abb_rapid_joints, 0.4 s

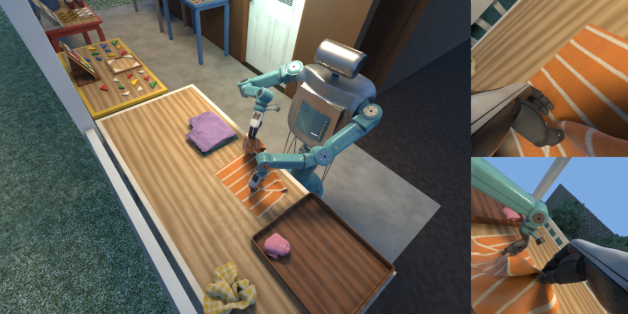R joints 63 40 -51 128 43 -86 45, 479 -114 1031, 14 6 -99, 90 40 15, 0, tips 14 41 126, 20 55 126, 5 53 127. L joints 68 -1 -55 45 41 -87 41, 558 43 841, -52 -4 -85, -85 -6 52, 43, tips 15 -18 124, 21 -76 125, 4 -76 125. Torso joints 311. Base. Camera 1161 519 1970, -42 -48 -77, -78 63 4
T_ROB_R: MoveAbsJ [62.8,40.4,-50.8,128.2,43.4,-85.6,44.9], vmax, fine, tool0;
T_ROB_R: g_MoveTo 0.0;
T_ROB_R: Set_thumb [14.2,40.8,126.0];
T_ROB_R: Set_index [20.3,55.4,126.4];
T_ROB_R: Set_middle [4.5,52.5,127.5];
T_ROB_L: MoveAbsJ [67.6,-1.3,-54.9,45.5,41.3,-87.0,41.0], vmax, fine, tool0;
T_ROB_L: g_MoveTo 43.3;
T_ROB_L: Set_thumb [15.0,-18.0,124.3];
T_ROB_L: Set_index [20.9,-76.3,125.5];
T_ROB_L: Set_middle [4.3,-76.2,125.1];
Set_torso [310.9];
Set_base [0.0,0.0,0.0];

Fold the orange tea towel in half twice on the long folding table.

T_ROB_R: Set_thumb [17.6,72.2,113.4];
T_ROB_R: Set_index [19.5,36.4,118.3];
T_ROB_R: Set_middle [5.0,39.9,120.9];
T_ROB_L: MoveAbsJ [64.2,0.4,-55.5,53.6,40.2,-89.5,45.4], vmax, fine, tool0;
T_ROB_L: g_MoveTo 44.1;
T_ROB_L: Set_thumb [15.1,-17.6,124.3];
T_ROB_L: Set_index [20.9,-76.4,125.5];
T_ROB_L: Set_middle [4.5,-76.2,125.0];
Set_base [0.1,0.1,0.0];
